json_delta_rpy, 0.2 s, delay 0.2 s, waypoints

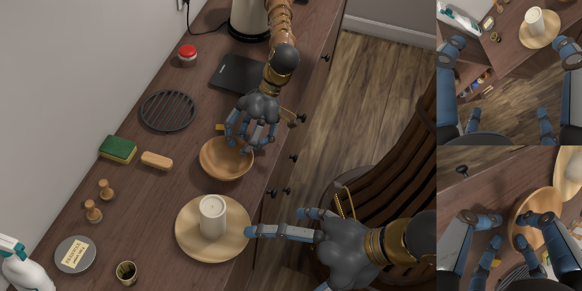R 594 -192 862, 49 20 -84, 82 -42 38, 41, tips 0 -31 179, 29 0 179, 0 30 179, -30 0 179. L 718 280 1121, 52 -43 -74, -65 -76 0, 195, tips 0 110 179, 110 0 179, 0 -110 179, -110 0 179. Camera 996 584 1981, -24 -57 -79, -92 39 0

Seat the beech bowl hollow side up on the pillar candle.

{"right": {"position": {"x": 0.1, "y": 0.5, "z": -0.1}, "grip": 0.14, "thumb": {"thumb_x": 0.0, "thumb_y": 6.6, "thumb_z": 1.0}, "index": {"index_x": -9.1, "index_y": 0.0, "index_z": 0.2}, "middle": {"middle_x": 0.0, "middle_y": -8.9, "middle_z": 0.1}, "ring": {"ring_x": 8.9, "ring_y": 0.0, "ring_z": 0.1}}, "left": {"position": {"x": 0.0, "y": 0.6, "z": 0.0}, "rotation": {"roll": 0.0, "pitch": -0.1, "yaw": 0.0}}}
